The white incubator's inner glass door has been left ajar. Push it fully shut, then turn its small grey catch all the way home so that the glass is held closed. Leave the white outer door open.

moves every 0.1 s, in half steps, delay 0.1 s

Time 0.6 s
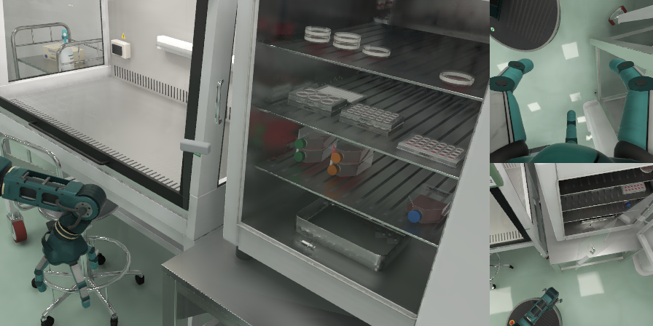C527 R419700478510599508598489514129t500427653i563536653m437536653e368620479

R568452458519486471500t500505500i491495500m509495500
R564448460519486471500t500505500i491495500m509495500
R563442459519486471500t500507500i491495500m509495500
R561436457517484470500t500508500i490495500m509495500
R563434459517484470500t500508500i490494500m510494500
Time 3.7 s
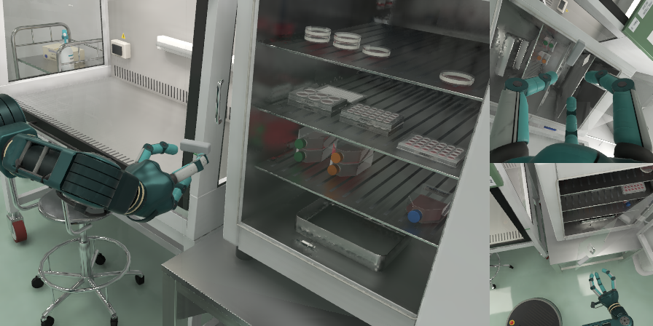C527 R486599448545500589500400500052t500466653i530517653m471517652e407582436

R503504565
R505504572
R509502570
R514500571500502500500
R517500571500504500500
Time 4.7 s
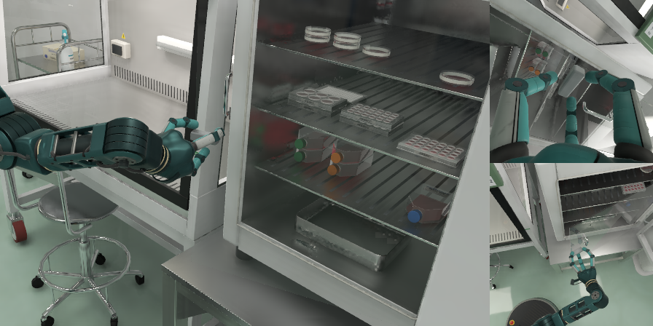C527 R493600484550500587500400500052t500466653i530517653m471517652e404598458

R526500569500510500500
R529498568500508500500
R532496568500508500500
R533496566500508500500
R533498564500508500500
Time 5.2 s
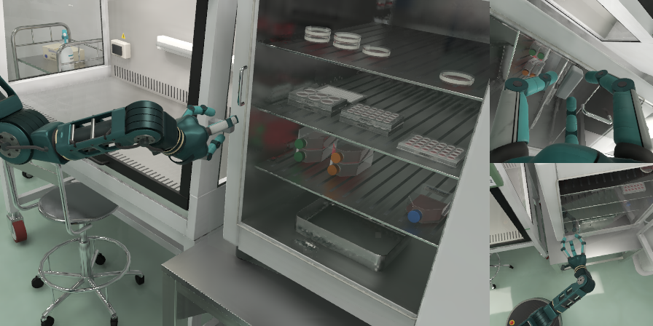C527 R500600502557500582500400500052t500466653i530517653m471517652e405600468

R531500554500508500500
R529498547500508500500
R525500539500508500500
R522500533500506500500
R518502528
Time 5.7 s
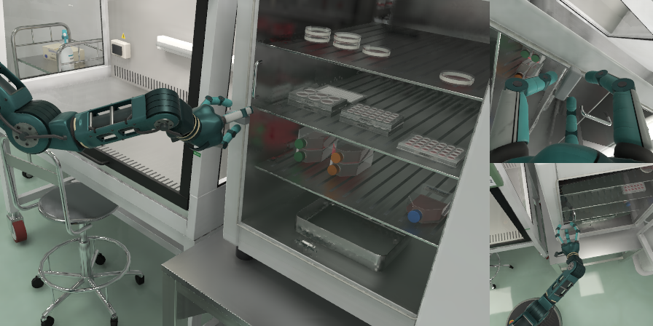C527 R509600517563500578500400500052t500466653i530517653m471517652e409597476

R515500523500504500500
R512500517
R508500509
R505498504
hold
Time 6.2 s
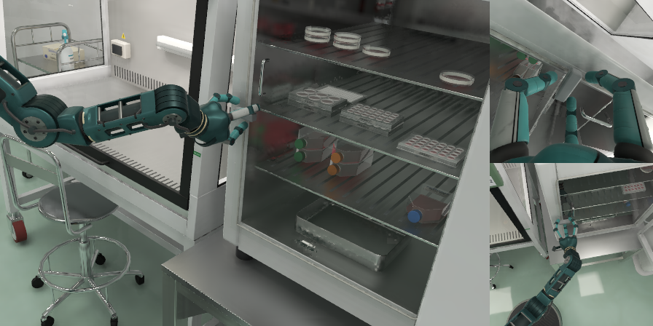C527 R512600522564500577500400500052t500466653i530517653m471517652e411596478

hold
R502502501t500503500i497498500m502499500
R500502500t500509500i492496500m507496500
R498502499t500512500i489494500m510494500
R498502499t500511500i490494500m510494500
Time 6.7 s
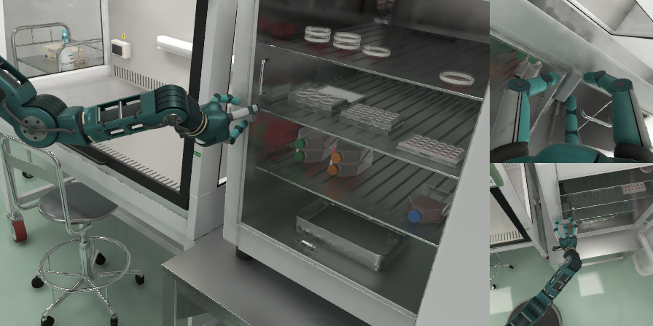C527 R512600522564499577500400500043t500471653i526515653m474515653e411596478

Rt500506498i493496497m507496497
R500500500497500497500t500510495i487492493m513492493
R500500500492500491500t500515492i482490489m517490490
R499502502486500483500i484491492m514492493
R499504502479500475500t500515493i487492493m511494495
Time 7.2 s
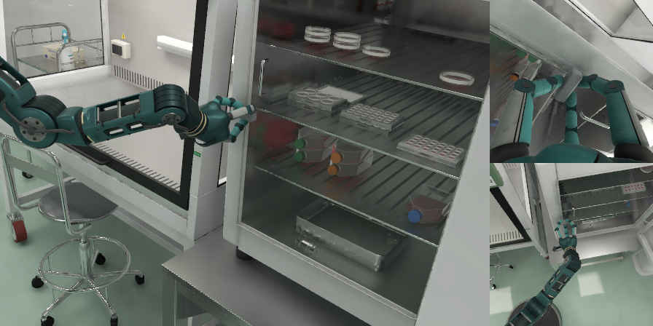C527 R512600522564500577495400504022t500478652i515509650m485509649e410596479

R500504503473500467500t500515494i489493494m509494496
R500504503467500462500i489492494m509494496
R500504503465502458500i489492495m508494496
R499504502463502457500i490492494m508494495
R500504503463500457500i490492494m508493495
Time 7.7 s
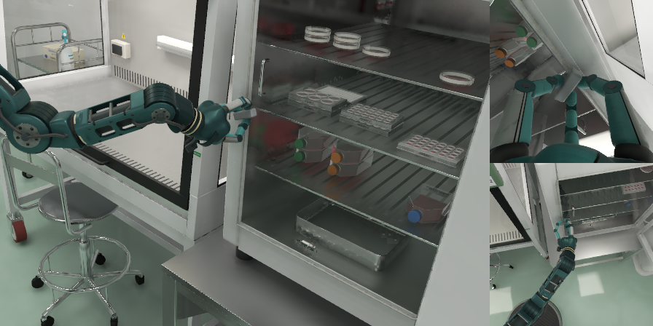C527 R512600522564500576464412530021t500477652i515509650m486508650e405601481

R500504503463500457500t500516493i491491494m508493496
R500504503463500457500i491491494m507493496
R502506501465500458500i491491494m507493496
R502504501466500456500i491490494m507492496
R503504500464500455500i492490494m506492496
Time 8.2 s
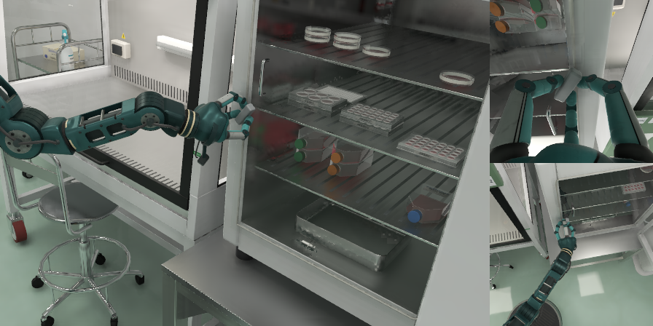C527 R511601523564500577433452556021t500477652i515508650m486508650e398606483

R503504500465500458500i492490494m506492496
R504504501468502460500i492489494m506492496
R506502499471502463500i492489495m506491496
R506502499476500470500i493489495m505491496
R504500501481500476500i493489494m505491496
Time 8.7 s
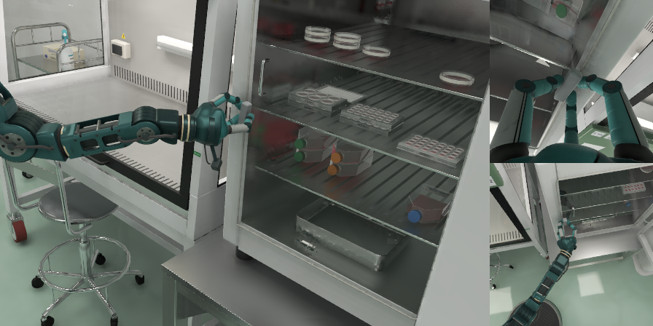C527 R511602523565500576424493564021t500477652i515508650m486508650e396608484

R503500500486500483500i493489494m505491496
R503498500490500487500i493488494m504491496
R504498498i494488495m503491497
R501500498502500501500t500517492i494488495m502492498
Ri494488495m501492498
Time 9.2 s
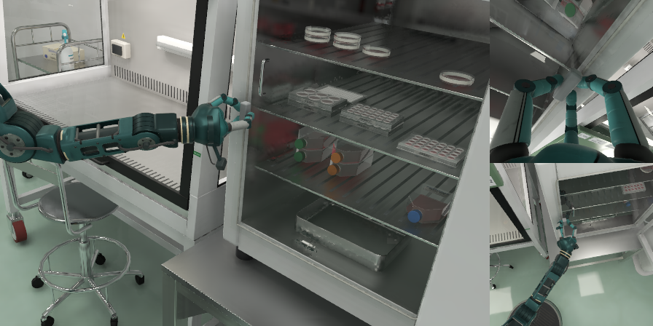C527 R511602523565500576424508564020t500477652i514508650m488507649e395609484

R503500500i495488495m501492498
Ri495488495m500492498
Ri495487495m500492498
Rt500515493i495490496m501495499
R501500498t500506498i498495499m500497500
R500498497t500499500i501500500m499500500
R498498496t500499500
Rt500499500i502501500m498501500
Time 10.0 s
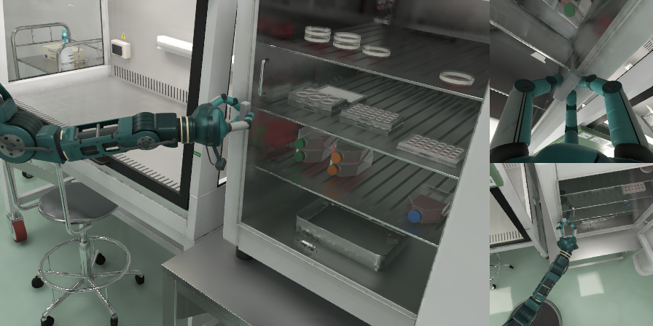C527 R511602523565500576424506564022t500475653i515509651m487508650e395609484

R499498494t500499500i502501500m498501500
R498500493t500496499i505503500m495503500
R492500491t500490500i513508501m485508502
R486500486t500485500i521512501m479512502
R478500474t500483500i523513501m479512502
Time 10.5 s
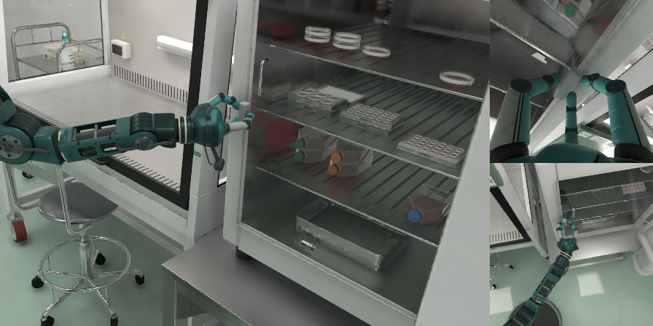C527 R509602521565500576424506565040t500468652i524514651m478513651e393610483

R469500462t500486500i515509501m484509501
R460498451t500492500m491505501
R451500446t500497500
R449500442
R453500441
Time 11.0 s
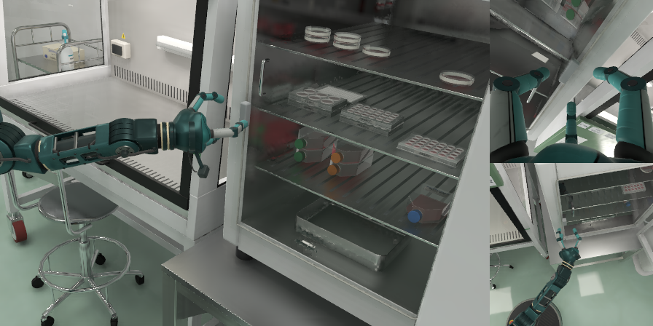C527 R501602511565500576424506565080t500452652i542524652m459524652e385614479

R460500448
R467502462
R478502474
R487500484
R494500492
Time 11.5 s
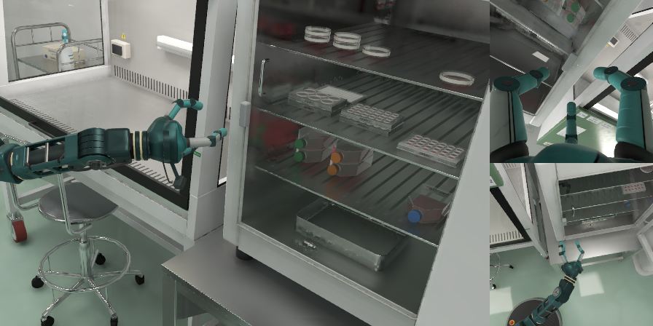C527 R490602498565500576424506565080t500452652i542524652m459524653e376618475

hold
R500500500
hold
hold
hold
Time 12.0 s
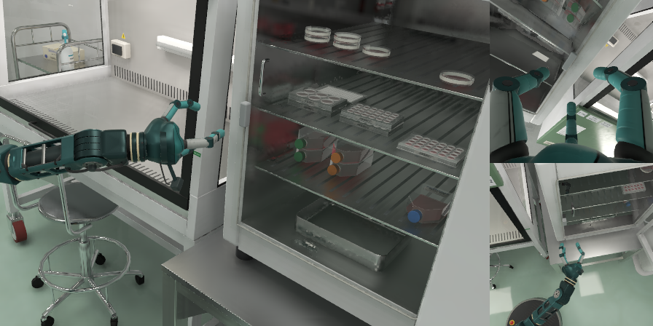C527 R490602497565500576424506564080t500452652i542524652m459524653e375618475

hold
hold
hold
hold
hold
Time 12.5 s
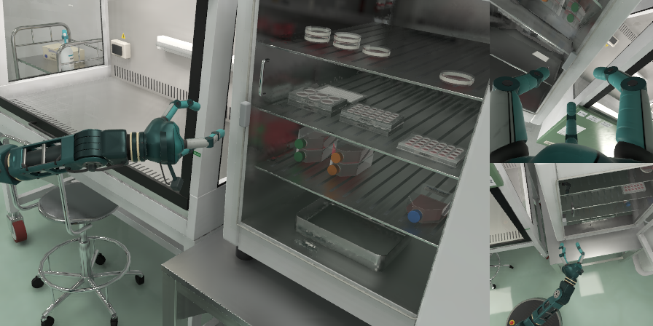C527 R490602497565500576424506564080t500452652i542524652m459524653e376618475

done
